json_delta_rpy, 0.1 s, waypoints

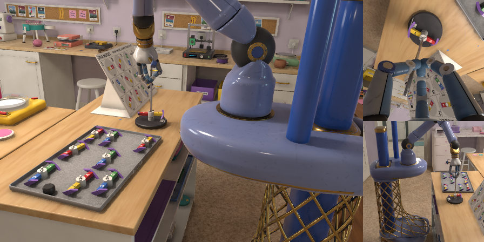R 439 -303 958, 3 -30 -95, 99 11 0, 0, tips 0 -13 142, 5 -3 145, -5 -3 145. Base. Camera 83 822 1270, 17 -91 -38, -98 -20 4

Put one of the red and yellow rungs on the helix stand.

{"arm": {"position": {"x": 0.0, "y": 0.6, "z": -46.7}, "rotation": {"roll": -1.1, "pitch": -0.8, "yaw": 0.0}, "thumb": {"thumb_x": 0.0, "thumb_y": -5.0, "thumb_z": 5.0}, "index": {"index_x": -1.0, "index_y": 5.0, "index_z": 2.0}, "middle": {"middle_x": 1.0, "middle_y": 5.0, "middle_z": 2.0}}, "base": {"forward": -0.2, "left": -0.5, "turn_left": 0.0}}
